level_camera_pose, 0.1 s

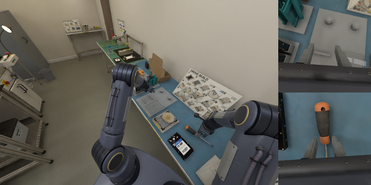R 432 693 263, -3 100 3, 68 0 73, 34. L 117 609 631, 49 76 42, 65 0 -76, 50. Camera 736, 0 72 70, 100 0 0
R608673316497600503568500573034 L529652408549576542565500424050

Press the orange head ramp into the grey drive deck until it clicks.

R609667316497600503570500571029
